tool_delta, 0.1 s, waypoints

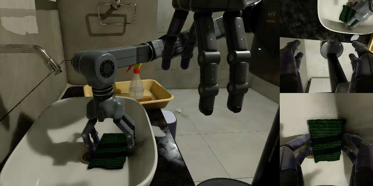R -84 403 510, 9 100 3, 99 -9 -11, 98, tips 22 -59 176, 22 58 176, -22 59 176, -22 -58 176. L 98 107 324, -1 100 7, -20 -7 98, 151, tips 22 88 176, 22 -88 176, -22 -88 176, -22 88 176. Camera 446, 1 39 92, 100 -3 0

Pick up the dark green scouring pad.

R500500504501500498490t500506500i500494501m500496500r500504500 L500500500501500501500
